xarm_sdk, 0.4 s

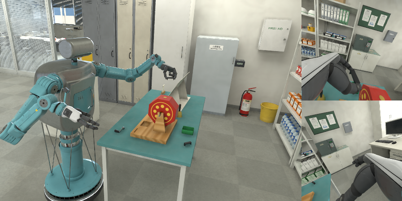R 459 -359 277, 54 65 -53, 77 -64 1, 96, tips 15 -16 121, 21 110 122, 4 111 123. L 685 301 354, 29 -77 -57, -93 -36 0, 28, tips 15 -16 124, 15 -74 125, 6 -45 63. Base. Camera 998 -1140 756, -28 89 -37, 95 32 4
right.set_servo_cartesian([459.3, -359.3, 276.5, 179.4, -58.1, 50.9])
right.set_gripper_position(850)
right.move_thumb(15.2, -16.2, 120.5)
right.move_index(21.4, 109.9, 122.1)
right.move_middle(3.7, 110.6, 123.1)
left.set_servo_cartesian([684.8, 300.6, 354.5, 179.7, -55.2, -68.9])
left.set_gripper_position(252)
left.move_thumb(14.5, -16.2, 124.3)
left.move_index(14.8, -74.2, 125.3)
left.move_middle(6.5, -45.1, 62.6)
base.move(0.0, 0.0, 0.0)

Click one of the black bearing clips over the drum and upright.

right.set_servo_cartesian([459.2, -359.2, 276.6, 179.4, -58.1, 50.9])
right.move_thumb(15.0, -16.2, 120.5)
right.move_index(21.4, 110.1, 121.8)
right.move_middle(3.7, 110.9, 122.8)
left.set_servo_cartesian([686.5, 271.6, 304.0, 179.8, -55.2, -77.2])
left.set_gripper_position(114)
left.move_thumb(15.5, -36.2, 120.4)
left.move_index(17.3, -54.2, 120.4)
left.move_middle(6.6, -44.4, 63.3)
base.move(0.0, -0.1, 0.0)
